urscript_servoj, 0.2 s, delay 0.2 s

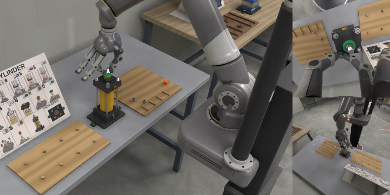R joints -8 31 -10 99 -10 59 -92, 620 2 221, 0 -1 -100, 31 95 -1, 10, tips 0 -19 176, 30 121 160, 0 15 179, -30 119 162. Torso joints 830. Base. Camera -253 967 1101, 44 -65 -62, -78 -62 10
servoj([-0.1366, 0.5482, -0.1684, 1.7231, -0.1707, 1.0319, -1.6096])
rq_move(238)
set_thumb([0.000, -0.019, 0.176])
set_index([0.030, 0.121, 0.160])
set_middle([0.000, 0.015, 0.179])
set_ring([-0.030, 0.119, 0.162])
set_torso([0.830])
set_base([0.000, 0.000, 0.0000])

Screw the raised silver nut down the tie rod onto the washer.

servoj([-0.2731, 0.5739, -0.3576, 1.7142, -0.0406, 1.0595, -0.8581])
rq_move(255)
set_thumb([0.000, -0.006, 0.172])
set_index([0.030, 0.114, 0.166])
set_middle([0.000, -0.002, 0.172])
set_ring([-0.030, 0.114, 0.166])
